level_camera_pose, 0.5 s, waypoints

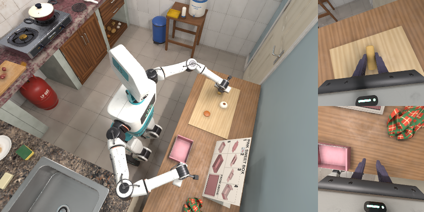R 125 1226 147, 0 100 0, -39 0 -92, 40. L 572 1327 903, 26 88 39, 83 0 -56, 31. Base. Camera 1356, 0 87 49, 100 0 0
R531807287500600500461500408040 L643832476526588539583500444031 B500500500

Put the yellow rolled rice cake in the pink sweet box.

L638817470528588537580500440029
